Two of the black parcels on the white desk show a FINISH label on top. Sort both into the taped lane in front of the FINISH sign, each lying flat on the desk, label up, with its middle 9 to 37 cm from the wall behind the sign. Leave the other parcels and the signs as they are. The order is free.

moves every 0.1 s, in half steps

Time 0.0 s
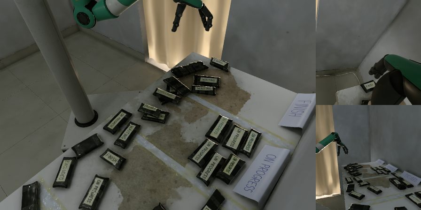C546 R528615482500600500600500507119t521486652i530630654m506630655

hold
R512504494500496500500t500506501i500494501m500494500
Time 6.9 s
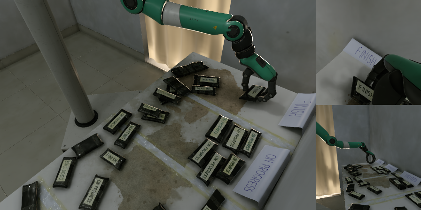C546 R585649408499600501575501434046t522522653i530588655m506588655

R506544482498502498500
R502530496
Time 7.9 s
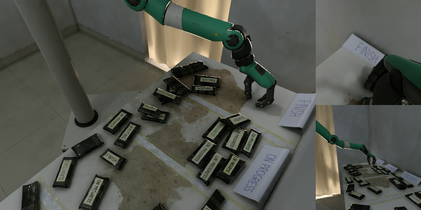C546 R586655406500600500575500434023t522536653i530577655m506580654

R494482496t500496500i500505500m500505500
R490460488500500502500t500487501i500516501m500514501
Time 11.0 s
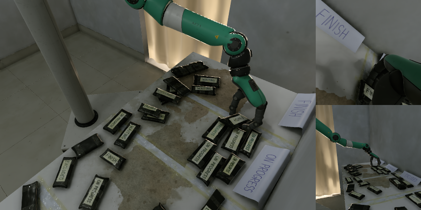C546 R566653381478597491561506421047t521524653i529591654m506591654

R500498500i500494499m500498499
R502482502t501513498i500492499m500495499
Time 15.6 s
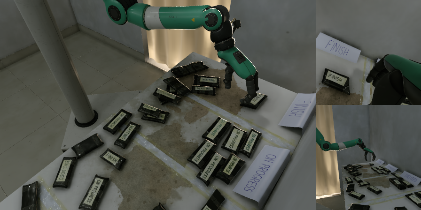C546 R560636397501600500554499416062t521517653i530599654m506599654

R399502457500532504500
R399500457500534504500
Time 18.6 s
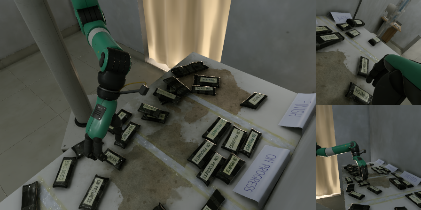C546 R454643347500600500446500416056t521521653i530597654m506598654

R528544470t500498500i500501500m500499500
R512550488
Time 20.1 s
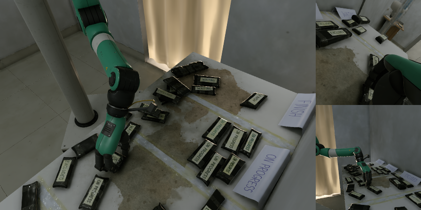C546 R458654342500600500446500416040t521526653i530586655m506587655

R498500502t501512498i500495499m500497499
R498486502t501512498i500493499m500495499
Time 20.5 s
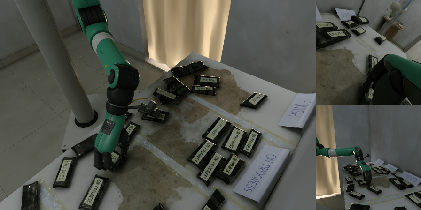C546 R458651342500600500446500416038t522528653i530587655m506587654

R500434500
R500442500
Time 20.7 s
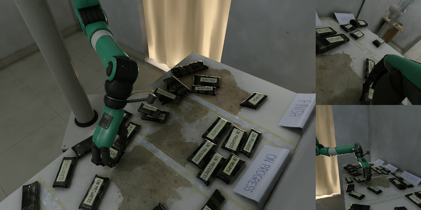C546 R458644343500600500446500416038t522528653i530586654m506586654

R500460498
R500480498
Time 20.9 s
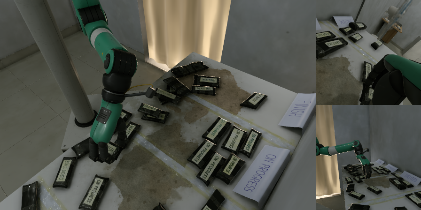C546 R458639342500600500446500416038t522528653i530586654m506586654

R500494500
hold
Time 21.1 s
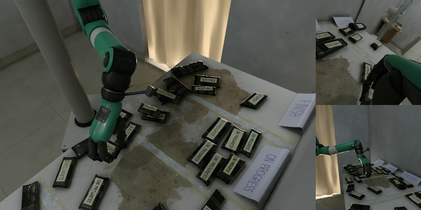C546 R458639342500600500446500416038t522528653i530586654m506586654

hold
R516500512
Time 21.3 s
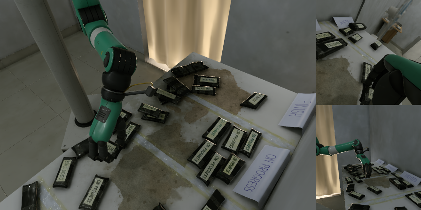C546 R458639342500600500446500416038t522528653i530586654m506586654

R536498526500498500500
R559498541500490500500
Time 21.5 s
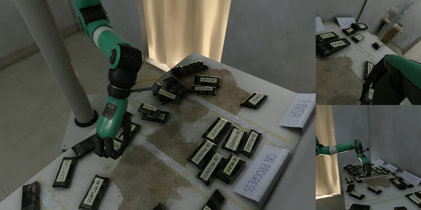C546 R464638346500600500448500415038t522528653i530586654m506586654

R575498553500482500500
R583498561500476500500
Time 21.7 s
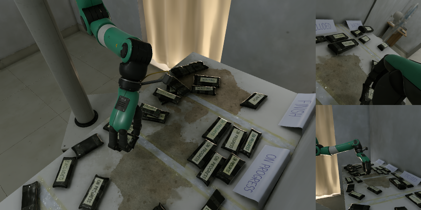C546 R473638353500600500455500411038t522528653i530586654m506586654

R585498561500470500500
R587498561502468500500
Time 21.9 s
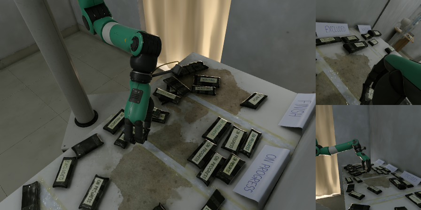C546 R482638360499600499466499406038t522528653i530586654m506586654

R587498561502466500500
R587498561502466498500
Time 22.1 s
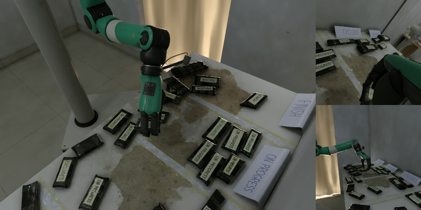C546 R492638366499600500478499402038t522528653i530586654m506586654

R585498563502468498500
R585498561500468498500
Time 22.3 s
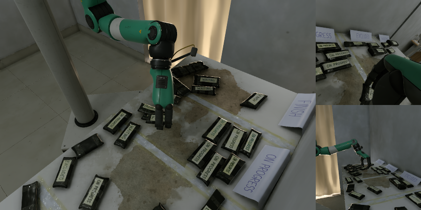C546 R501637373499600499490499401038t522528653i530586654m506586654

R587498561502466498500
R587498561502466498500
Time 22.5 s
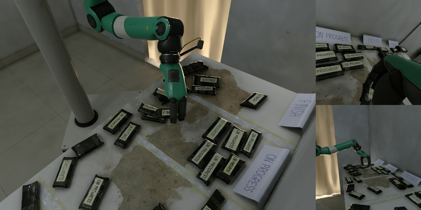C546 R508638378499600500500500400038t522528653i530586654m506586654

R587496561500468498500
R585498561502468500500
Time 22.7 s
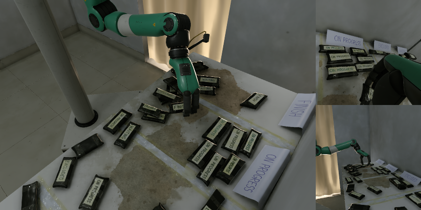C546 R520637387499600499515499401038t522528653i530586654m506586654

R587498561502468498500
R587496561502468498500
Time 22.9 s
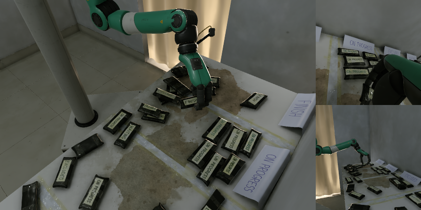C546 R530637394499600500527500404038t522528653i530586654m506586654

R585498561502466498500t500511498
R587498559500466498500
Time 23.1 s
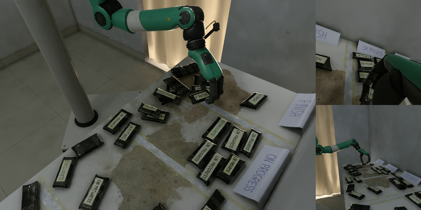C546 R539637401499600500539500408038t521528653i530586654m506586654

R587498561500468498500
R587500561502468498500
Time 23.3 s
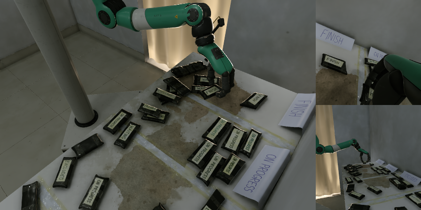C546 R549637408499600499550500414038t521528653i530586654m506586654

R585502561502468498500
R585508561502468498500
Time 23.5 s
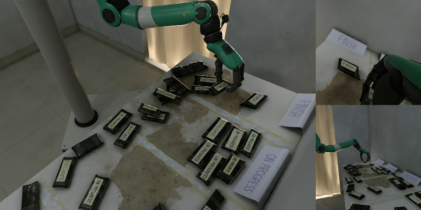C546 R558637414499600500561500420038t521528653i530586654m506586654

R585516559500470498500
R581530555500476498500
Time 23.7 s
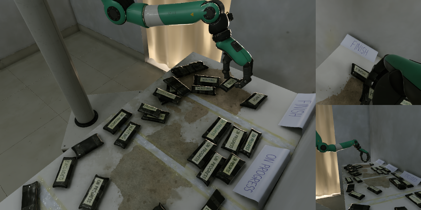C546 R567640421499600499569500428038t521528653i530586654m506586654

R573542553502484498500
R552554537502492498500
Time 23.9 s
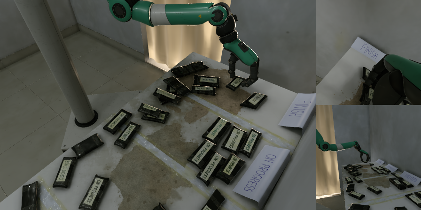C546 R575645426499600500572501431038t521528653i530586654m506586654

R532558522
R514550510
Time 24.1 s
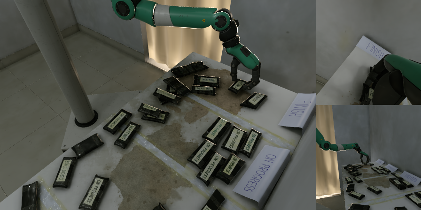C546 R578651429499600500573501432038t521528653i530586654m506586654

R504534500t500508499i500495499m500496499
R498518496t500503500i500498500m500499500
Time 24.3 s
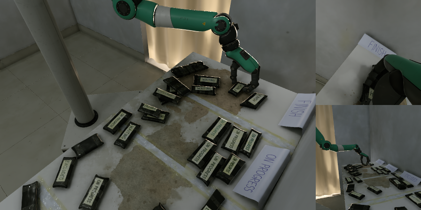C546 R578654428499600500573501431038t521528653i530586654m506586654

Rt500499500i500501500m500501500
Rt500499500i500502500m500502500
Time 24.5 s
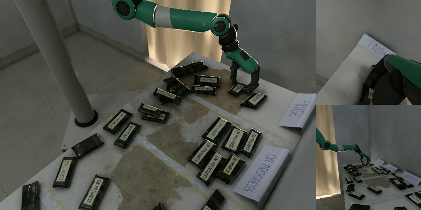C546 R578655428500600500573500431041t521526653i530587654m506587655

Rt500498500i500502500m500502500
Rt500498500i500502500m500503500
Rt500495500i500505500m500506500
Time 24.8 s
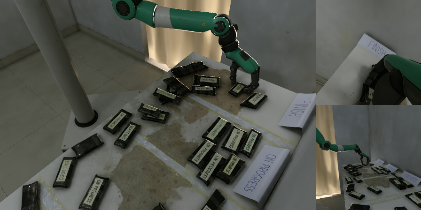C546 R578655428500600500573500431043t521526653i530589654m506589655

Rt500494500i500505500
Rt500494500i500504500
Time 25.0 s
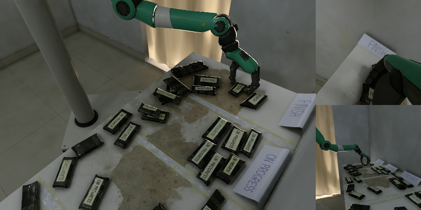C546 R578655428500600500573500431049t521523653i530592654m506593654

Ri500502500m500502500
Ri500502500
Rt501500500
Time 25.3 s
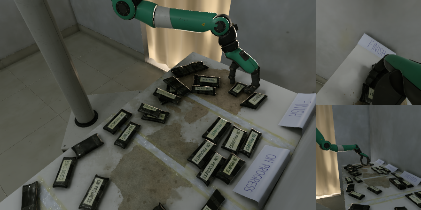C546 R578655428500600500573500431054t521519653i530594654m506594654

Rt500501500m500501500
Rt500502500
Rt500502500i499501500
R500498500t500498500i499505500m500504500
R500482500t500491500i499511500m500511500
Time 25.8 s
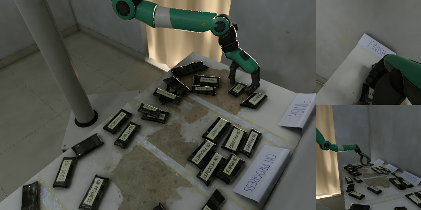C546 R578654428500600500573500431055t521521653i529596654m506595654

R500460500t500485500i500514500m500514500
R498436502t500483500i501516500m500516500
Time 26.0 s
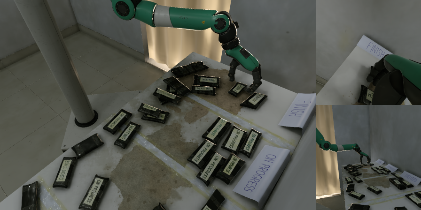C546 R578650428500600500573500431071t521513653i529604654m506604654

R488420504t500482500i501515500m500516500
R470416510t500484500i500517500m500517500
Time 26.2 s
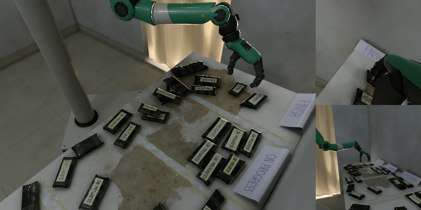C546 R576642429501600500573500431092t521502653i530614655m506614655

R452422517t501487499i500514499m500516500
R434436523t500490498
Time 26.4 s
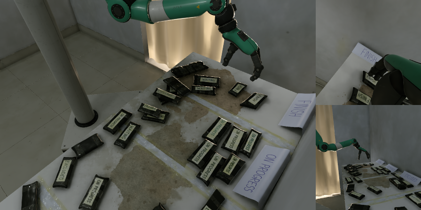C546 R573635430501600500573499431109t521494654i530624655m506622655

R424446527i500504499
R420456527t500496499
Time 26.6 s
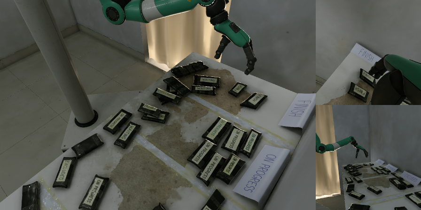C546 R563627433501600500573499431119t521488652i530629654m506630655

R426460525
R442470519
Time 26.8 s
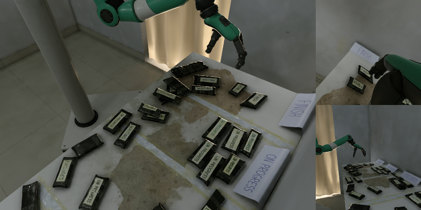C546 R555622436501600500573499431119t521486652i530630653m506630655

R462480512
R480490506
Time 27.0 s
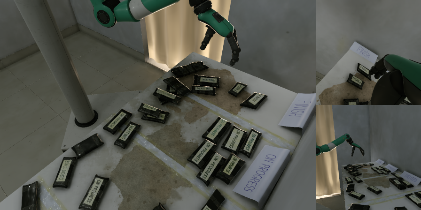C546 R550620437501600500573499431119t521486652i530630653m506630655

hold
hold
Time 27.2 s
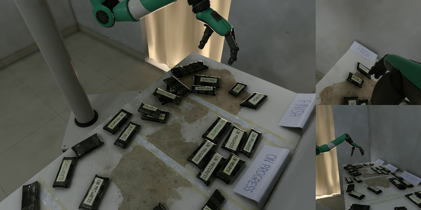C546 R549620438501600500573500431119t521486652i530630653m506630655

hold
hold
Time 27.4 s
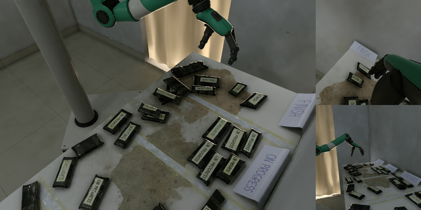C546 R549620438500600500573500431119t521486652i530630653m506630655

hold
hold
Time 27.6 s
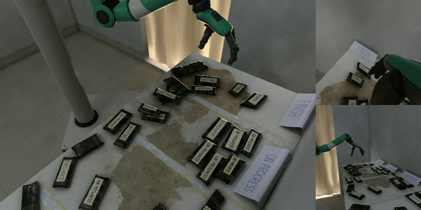C546 R549620438500600500573500431119t521486652i530630653m506630655

hold
hold
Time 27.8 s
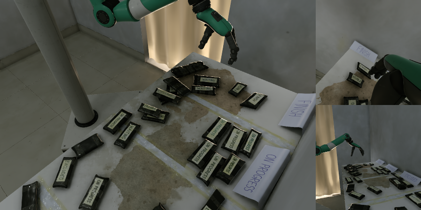C546 R549620438500600500573500431119t521486652i530630653m506630655

hold
hold
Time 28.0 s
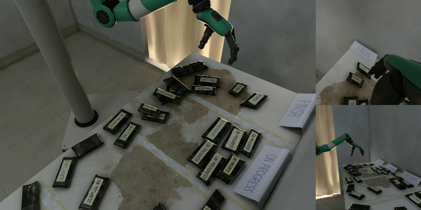C546 R549620438500600500573500431119t521486652i530630653m506630655

done
